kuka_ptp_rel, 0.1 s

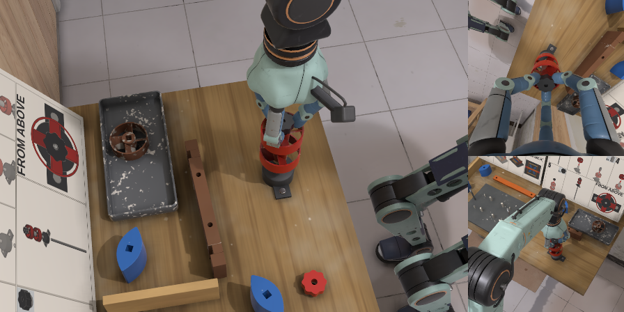R joints -4 8 102 -1 60 7, 433 31 1002, 0 0 -100, 100 -4 0, 22, tips 0 -19 146, 17 10 146, -16 10 146. Torso joints 206. Base. Camera 590 464 1684, -10 -50 -86, -97 22 -1

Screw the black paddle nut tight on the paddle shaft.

PTP_REL {A1 0.02, A2 -0.01, A3 0.03, A4 0.09, A5 -0.03, A6 12.09}
GRIP(7.0)
